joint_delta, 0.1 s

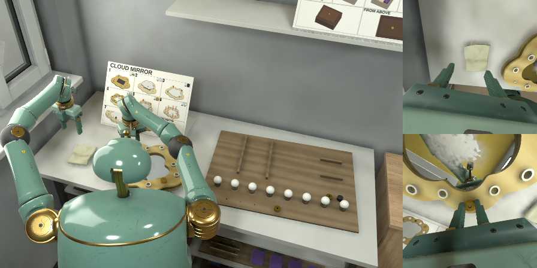R joints 117 -7 -79 44 -139 126 164, 664 21 50, 0 0 -100, -38 92 0, 23. L joints 147 28 -125 61 -91 111 -39, 675 269 141, 0 -1 -100, -46 -89 0, 70. Torso joints 105. Base. Camera -585 -162 1163, 76 -7 -65, -7 -100 2

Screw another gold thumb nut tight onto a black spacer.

R500499500499500501504515 B500500500
